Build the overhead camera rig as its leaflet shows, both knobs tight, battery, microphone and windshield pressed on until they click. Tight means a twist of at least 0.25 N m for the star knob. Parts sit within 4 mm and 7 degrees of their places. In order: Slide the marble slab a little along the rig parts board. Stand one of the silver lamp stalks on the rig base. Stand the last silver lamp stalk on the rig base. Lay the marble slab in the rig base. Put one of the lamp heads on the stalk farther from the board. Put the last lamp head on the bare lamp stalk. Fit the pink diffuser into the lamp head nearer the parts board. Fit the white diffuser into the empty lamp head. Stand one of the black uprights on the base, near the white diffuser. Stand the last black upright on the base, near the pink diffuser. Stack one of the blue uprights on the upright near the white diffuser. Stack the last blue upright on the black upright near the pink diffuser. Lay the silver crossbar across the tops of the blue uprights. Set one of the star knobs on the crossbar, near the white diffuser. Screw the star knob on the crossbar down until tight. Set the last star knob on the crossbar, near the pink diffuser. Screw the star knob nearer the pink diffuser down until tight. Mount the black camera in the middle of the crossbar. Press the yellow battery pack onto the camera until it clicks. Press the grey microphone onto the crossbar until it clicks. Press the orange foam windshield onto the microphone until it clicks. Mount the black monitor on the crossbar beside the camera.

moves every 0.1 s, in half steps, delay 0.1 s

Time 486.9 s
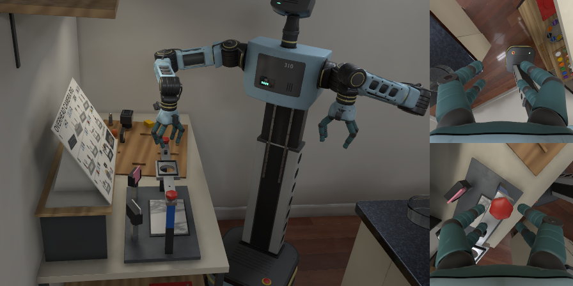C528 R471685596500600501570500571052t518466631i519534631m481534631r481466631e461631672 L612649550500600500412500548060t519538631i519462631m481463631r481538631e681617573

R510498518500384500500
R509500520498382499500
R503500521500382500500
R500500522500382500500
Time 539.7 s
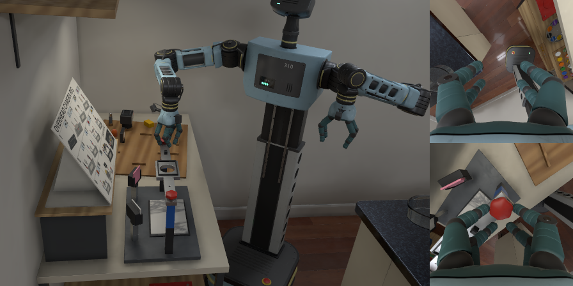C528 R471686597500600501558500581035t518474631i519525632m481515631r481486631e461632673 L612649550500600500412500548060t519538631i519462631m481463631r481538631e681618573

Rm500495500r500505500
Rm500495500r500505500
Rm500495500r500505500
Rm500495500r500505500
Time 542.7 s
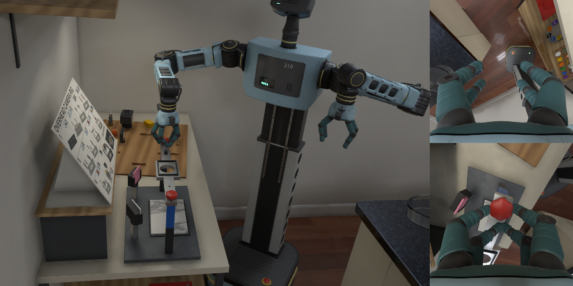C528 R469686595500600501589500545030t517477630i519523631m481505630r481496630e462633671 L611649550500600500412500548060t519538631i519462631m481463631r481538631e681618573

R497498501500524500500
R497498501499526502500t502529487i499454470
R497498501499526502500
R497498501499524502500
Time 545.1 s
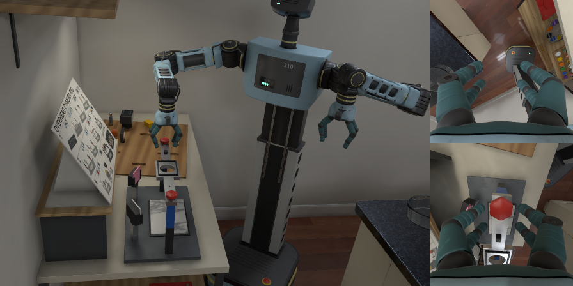C528 R468686595500600501598500522052t519466631i519535631m481533631r481466631e462633671 L612649550500600500412500548060t519538631i519462631m481463631r481538631e681618573

R499472504
R499458509
R496454517500498500500t500498500i500501500m500502500r500498500
R489464536502488501500
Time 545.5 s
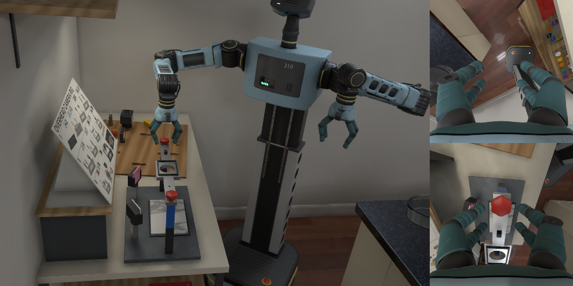C528 R468682595500600501598500522052t519466631i519534631m481534631r481466631e462632671 L612649550500600500412500548060t519538631i519462631m481463631r481538631e681618573

R479482558502478504500t500497500i500503500m500504500r500496500
R470498583504468505500r500497500
R462508602504464505500t500496500i500505500m500505500r500496500
R457512613505460503500r500497500
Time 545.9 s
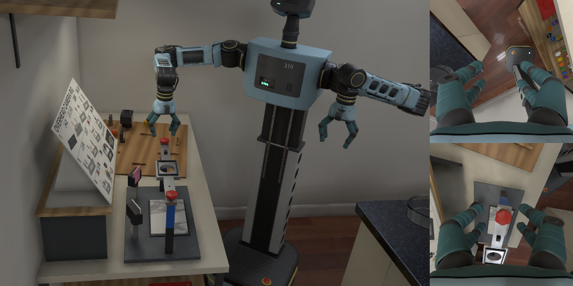C528 R465679603498600501595501532057t519463631i519536631m481536631r481463631e461629679 L612649550500600500412500548060t519538631i519462631m481463631r481538631e681618573

R456514619507458504500t500495500i500505500m500505500r500495500
R456516622506456506500
R457516625506456506500t500496500i500505500m500505500r500495500
R457516625506456506500
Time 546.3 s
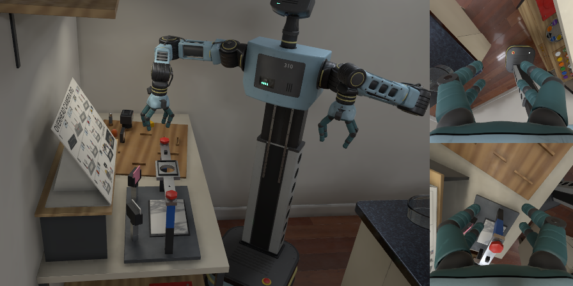C528 R456682625494600503582503557067t519458631i519541631m481541631r481459631e463623697 L611649550500600500412500548060t519538631i519462631m481463631r481538631e681618573

R457516625506456506500t500496500i500505500m500505500r500495500e549450594
R457516625506456506500
R457516625506458506500t500495500i500504500m500504500r500495500
R457518625506460506500t500497500m500503500r500497500
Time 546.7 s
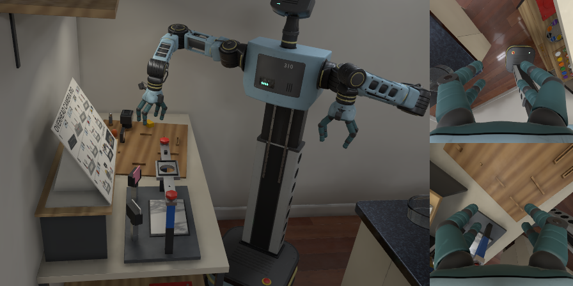C528 R448685645489599503565504576076t519454631i519546631m481546631r481454631e471614714 L611649550500600500412500548060t519538631i519462631m481463631r481538631e681618572

R457520625507462504500t500496500i500504500m500504500r500496500
R458522623504466505500
R459524621502470504500t500497500i500504500m500503500r500497500e555470543
R459526621502474504500
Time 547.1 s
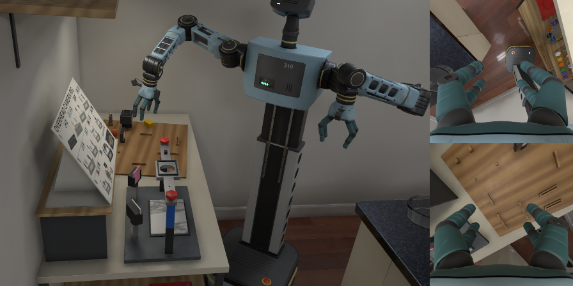C528 R440688666486599503547504588083t519450631i519549631m481550631r481450631e481606725 L611649550500600500412500548060t519538631i519462631m481463631r481538631e681618572

R459526621502476504500t500497500i500503500m500503500r500497500
R459528621505478503500
R459528621504476505500t500497500i500503500m500504500r500496500
R456528622504476505500e524502518
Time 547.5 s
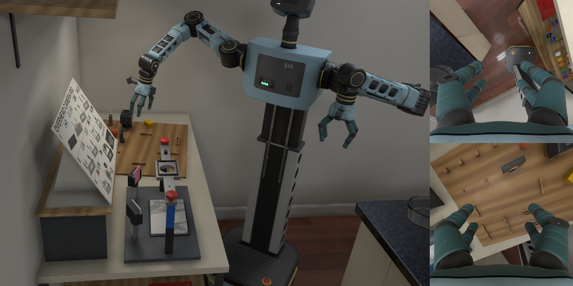C528 R432693686484599502534503594089t519447631i519552632m481552631r481448632e488602731 L611649550500600500412500548060t519538631i519462631m481463631r481538631e681618572

R456528622504476505500t500497500i500503500m500504500r500497500
R456528622502476504500
R456528622502476504500t500497500i500503500m500503500r500497500
R458528623504476505500e505530510
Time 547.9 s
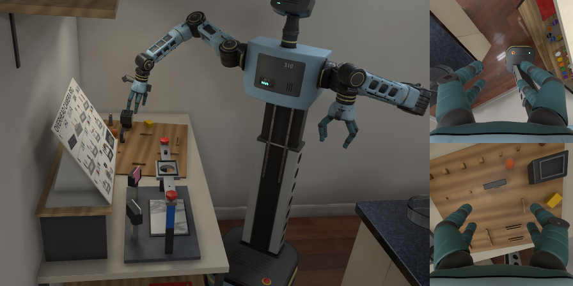C528 R424699706482598501520502598095t519444631i519555632m481556631r481445632e492603734 L611649550500600500412500548060t519538631i519462631m481463631r481538631e681618572

R457528620504476505500t500497500i500503500m500503500r500497500
R460526612504478505500m500502500
R463526605502480504500i500502500m500502500r500498500
R468526586502482504500
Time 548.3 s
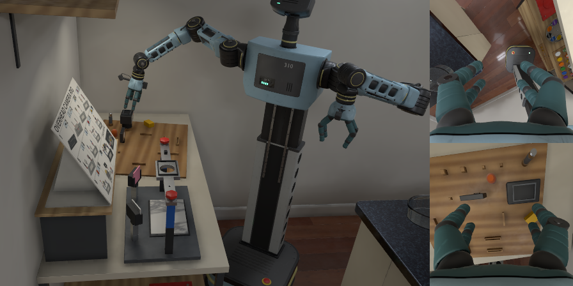C528 R416703726480598500506502600101t519441631i519558632m481559631r481442631e492608735 L611649550500600500412500548060t519538631i519462631m481463631r481538631e681618572

R474530569502486504500
R480538545503490502500
R487546527
R491546513
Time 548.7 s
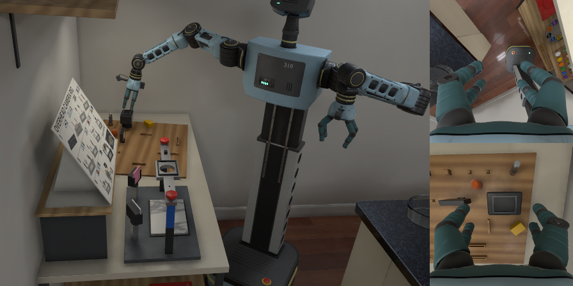C528 R411709738479598499498501600102t519441631i519559631m481560631r481441631e489616734 L611649550500600500412500548060t519538631i519462631m481463631r481538631e681618572

R493538507
R498524503
hold
hold
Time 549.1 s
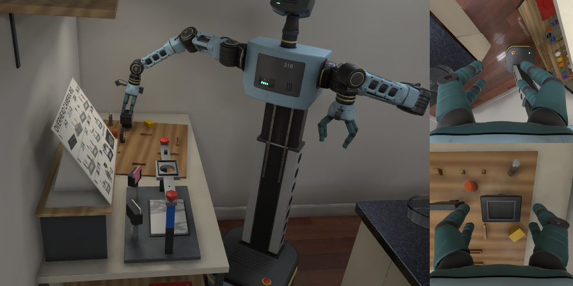C528 R410716739479598499498500600102t519441631i519559631m481560631r481441631e486620731 L611649550500600500412500548060t519538631i519462631m481463631r481538631e681618572

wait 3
R501498498
hold
hold
R501508498
R498518499
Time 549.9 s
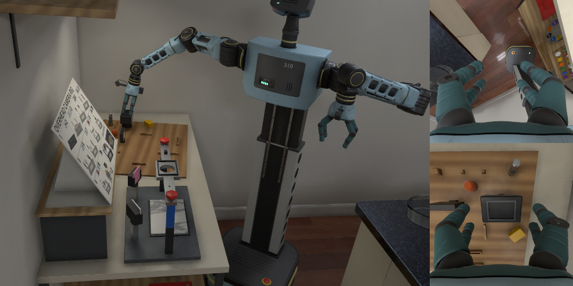C528 R410716739479598499498500600102t519441631i519559631m481560631r481441631e486620731 L611649550500600500412500548060t519538631i519462631m481463631r481538631e681618572

R497528498e491526492
R496534499
R496538499
R496538502
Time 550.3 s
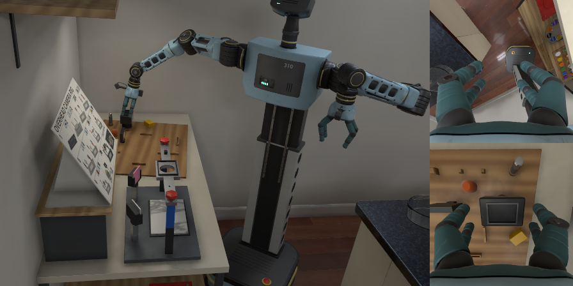C528 R409720738479598499498500600102t519441631i519559631m481560631r481441631e484624730 L611649550500600500412500548060t519538631i519462631m481463631r481538631e681618572

R494534501
R497528501
R498516499
hold
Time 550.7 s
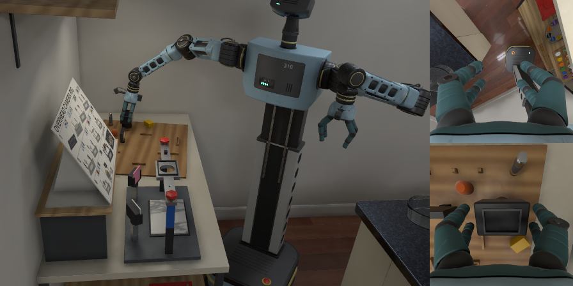C528 R408726738479598499498500600102t519441631i519559631m481560631r481441631e482629727 L611649550500600500412500548060t519538631i519462631m481463631r481538631e681618572

R502500501
hold
hold
Rt500505500i500496500m500495500r500504500
hold
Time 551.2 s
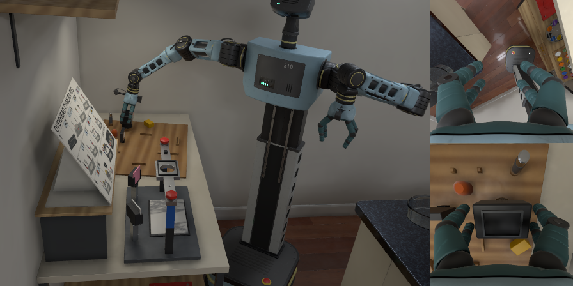C528 R408727738479598499498500600102t519441631i519559631m481560631r481441631e481629726 L611649550500600500412500548060t519538631i519462631m481463631r481538631e681618572

Rt500505500m500495500
Rt500505500i500496500m500495500r500504500
Rt500505500m500495500r500504500
Rt500505500i500496500m500495500
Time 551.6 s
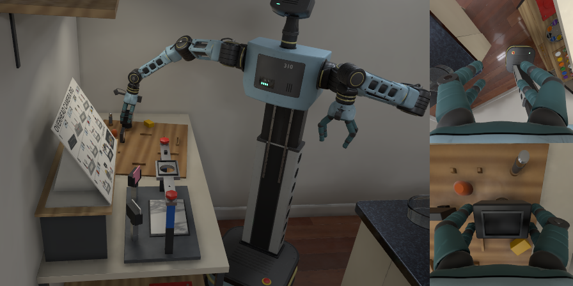C528 R408727738479598499498500600090t519448631i519554632m481553631r481446632e481629726 L611649550500600500412500548060t519538631i519462631m481463631r481538631e681618572

Rt500505500i500496500m500495500r500504500
Rt500505500m500495500r500504500
Rt500501500i500496500m500501500
Rt500499500i500501500m500501500r500504500
Rr500504500
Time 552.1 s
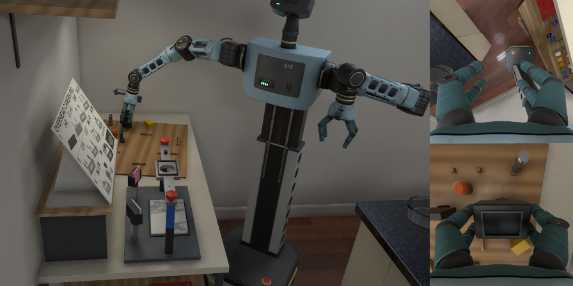C528 R408727738479598499498500600083t519452631i519551631m481551631r481451631e481629726 L611649550500600500412500548060t519538631i519462631m481463631r481538631e681618572

hold
Rt500506501i500491501m500490501r500508501
Rt500521499i500469498m500468498r500529497
Rt500533495i500450490m500450490r500548489
Rt500537492i500445486m500445485r500554484
Rt500536493
hold
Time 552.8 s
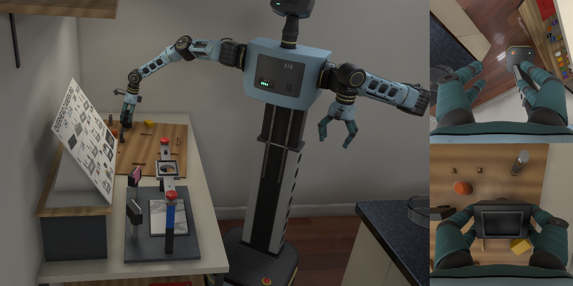C528 R408727738479598500498500600078t519455631i519549632m481549631r481454631e481629726 L611649550500600500412500548060t519538631i519462631m481463631r481538631e681618572

hold
R502490501
R502480501
R503472499
R503466499
R503462499
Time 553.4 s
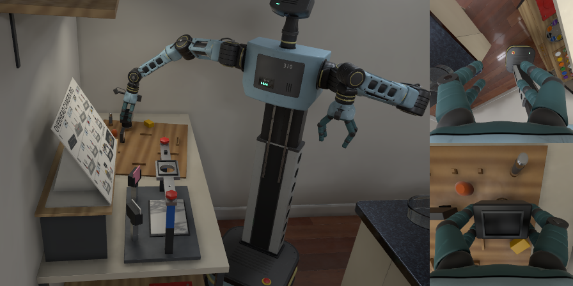C528 R408726738479598499498500600078t519455631i519549632m481548631r481454631e482628727 L611649550500600500412500548060t519538631i519462631m481463631r481538631e681618572

R503464499
R503474499
hold
hold
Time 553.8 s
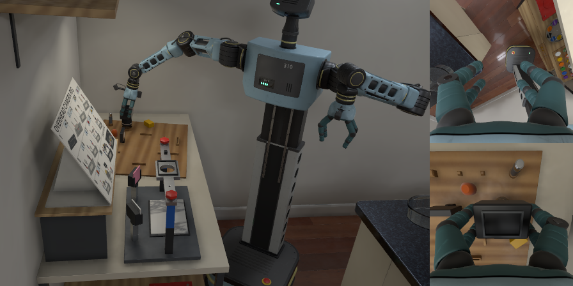C528 R408720738479598500498500600078t519455631i519549632m481549631r481454631e483624729 L611649550500600500412500548060t519538631i519462631m481463631r481538631e681618572

hold
R508484495
R513472492
R519454486
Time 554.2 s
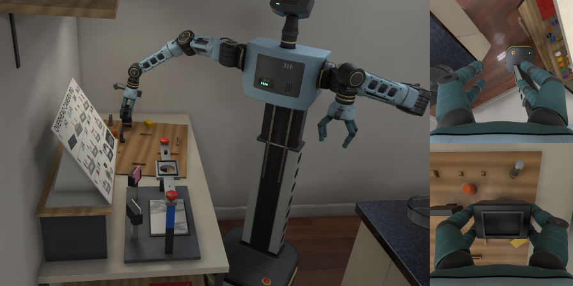C528 R408719738479598499498500600078t519455631i519549632m481549631r481454631e483624729 L611649550500600500412500548060t519538631i519462631m481463631r481538631e681618572

R523442479
R527432473
R530428465498498499500e539454525
R534430451
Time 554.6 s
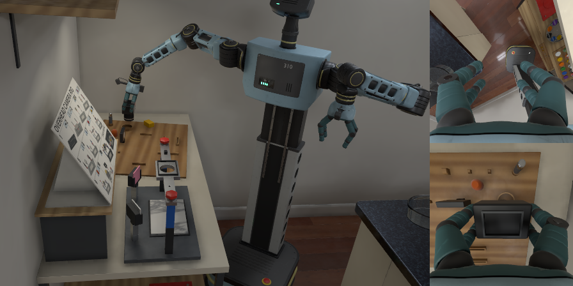C528 R412710734479598500498500600078t519455631i519549632m481549631r481454631e488616733 L611649550500600500412500548060t519538631i519462631m481463631r481538631e681618572

R539434437
R544442421500498500500
R548448407
R551450400498496499500
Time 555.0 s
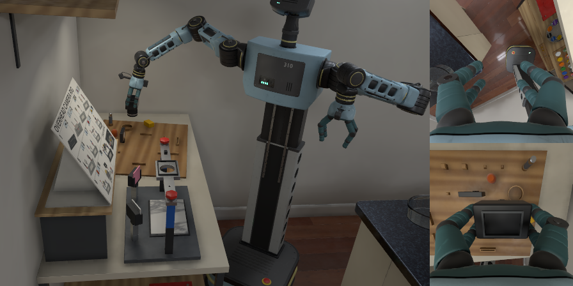C528 R418700724479598500497500600078t519455631i519549632m481549631r481454631e494608736 L611649550500600500412500548060t519538631i519462631m481463631r481538631e681617572

R552452398e521466501
R552450398498496499500
R553450401
R553450401
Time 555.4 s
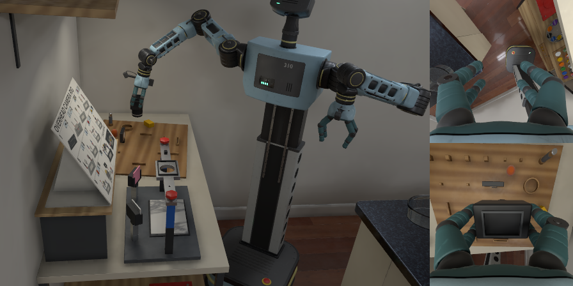C528 R427692707479598499495500600078t519455631i519549632m481549631r481454631e497600736 L611649550500600500412500548060t519538631i519462631m481463631r481538631e681618572

R555452402498498499500
R553452401498496499500e501490496
R551452400
R548454397498496499500
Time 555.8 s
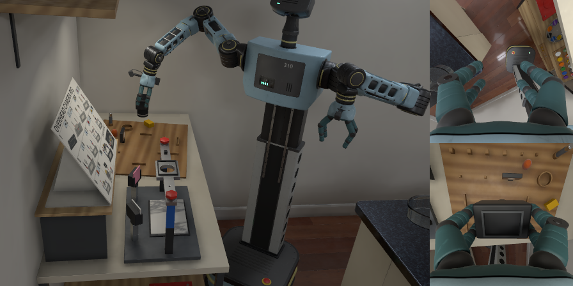C528 R435685690479598499493499600078t519455631i519549632m481548631r481454631e499596735 L611649550500600500412500548060t519538631i519462631m481463631r481538631e681618572

R546454396
R544456395498496499500
R544458395
R543460394498496499500
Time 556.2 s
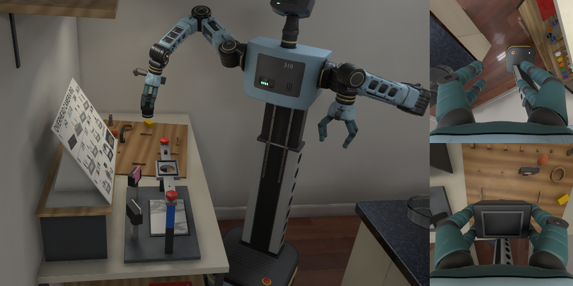C528 R442678675479598499492500600078t519455631i519549632m481548631r481454631e495595733 L611649550500600500412500548060t519538631i519462631m481463631r481538631e681618572

R541462393e440530468
R539462392498496499500
R538462394497496501500
R538462394497496501500
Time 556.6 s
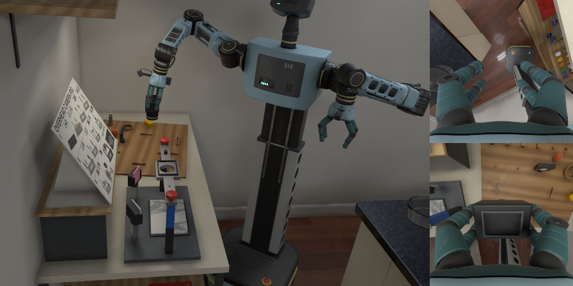C528 R450671655480598498490500599078t519455631i519549632m481548631r481454631e486599728 L611649550500600500412500548060t519538631i519462631m481463631r481538631e681618572

R539464392497496501500
R539464392500496500500
R539464389500496500500
R537466388498496499500
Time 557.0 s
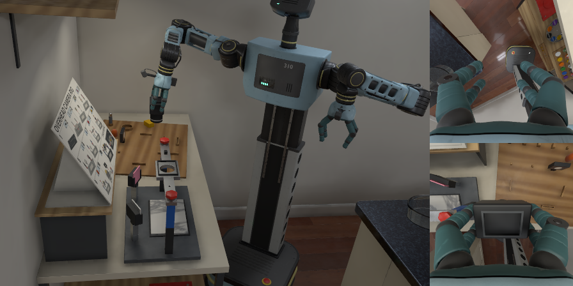C528 R456665637479598498487500599078t519455631i519549632m481548631r481454631e473608716 L611649550500600500412500548060t519538631i519462631m481463631r481538631e681618572

R535470387497496501500
R534476389
R533482390e471566364
R529490390
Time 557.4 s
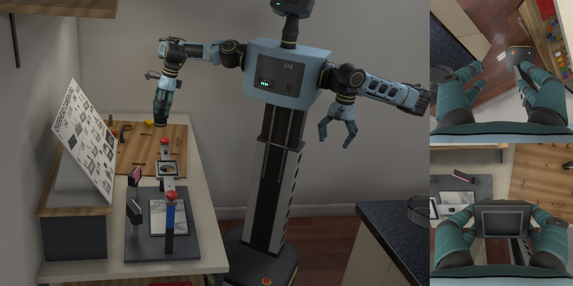C528 R462661617480598497486500599078t519455631i519549632m481548631r481454631e462623696 L611649550500600500412500548060t519538631i519462631m481463631r481538631e681618572

R526496390e493522376
R523500391e498498386
R521502394e504480395
R519502393
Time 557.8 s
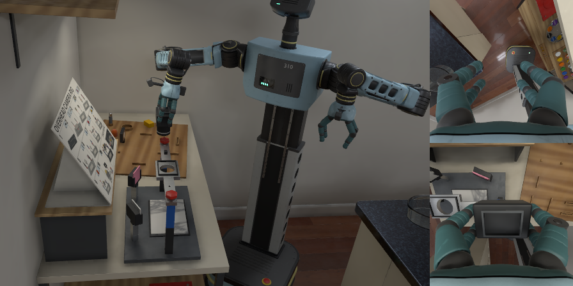C528 R466661598480598497486500599078t519455631i519549632m481548631r481454631e461629674 L611649550500600500412500548060t519538631i519462631m481463631r481538631e681618572

R519504393e519486398
R521504392e525480399
R519502393
R518502399
